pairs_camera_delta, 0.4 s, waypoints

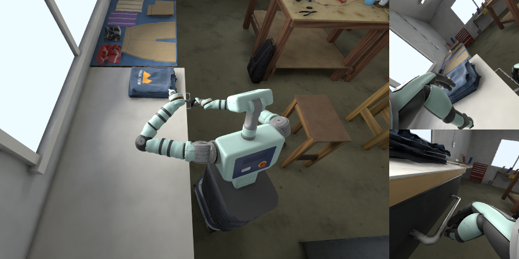R -21 -198 1583, -60 43 68, -5 -86 50, 4, tips 13 31 105, 18 48 106, 3 47 105. L -140 -197 1259, -15 30 94, 32 92 -24, 70, tips 13 2 104, 18 -80 105, 3 -81 105. Base. Camera 1932, 6 -53 -85

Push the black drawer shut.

R: position x=-9 y=+1 z=+0 rotation rx=+0.1 ry=+0.0 rz=+0.0 grip=+1 thumb thumb_x=+0 thumb_y=+0 thumb_z=+0 index index_x=+0 index_y=+0 index_z=+0 middle middle_x=+0 middle_y=+0 middle_z=+0 | L: position x=+0 y=+0 z=+0 rotation rx=+0.0 ry=-0.1 rz=+0.0 grip=-1 thumb thumb_x=+0 thumb_y=-1 thumb_z=+0 index index_x=+0 index_y=+0 index_z=+0 middle middle_x=+0 middle_y=+0 middle_z=+0 | base forward=+0 left=+0 turn_left=+0.0
